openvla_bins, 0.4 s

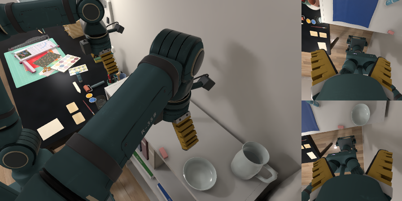R 44 61 438, 2 67 74, 60 59 -55, 87. L -161 -125 654, 2 67 74, 60 59 -55, 87. Camera 689, -2 -67 -74

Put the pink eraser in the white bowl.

128 132 138 128 120 119 158 128 128 128 128 128 128 254
